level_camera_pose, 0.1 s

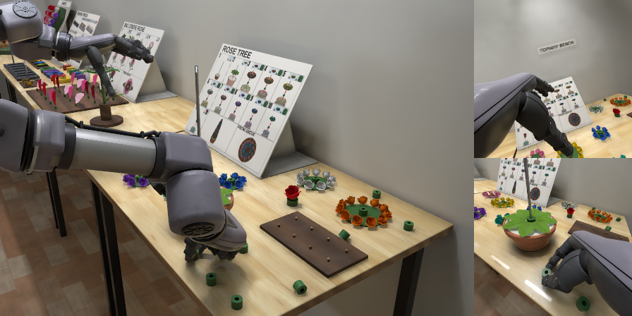R -65 454 645, -37 88 28, 69 6 72, 7, tips 17 26 126, 21 51 126, 5 44 65, -12 41 57, -27 39 52. L -244 211 984, 66 75 -6, -67 56 -48, 96, tips 15 12 123, 26 -105 124, 5 -106 125, -16 -106 122, -40 -102 103. Base. Camera 468, 0 39 92, 100 0 0
R484613411463588528569506572007t500500500i500500500m500500500r500500500l500500500 L439553496566575494433556452096t500500500i500500500m500500500r500500500l500500500 B500500500

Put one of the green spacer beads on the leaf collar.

R484613411463589529569505572000t499518495i499490496m500500499r500501499l500500499
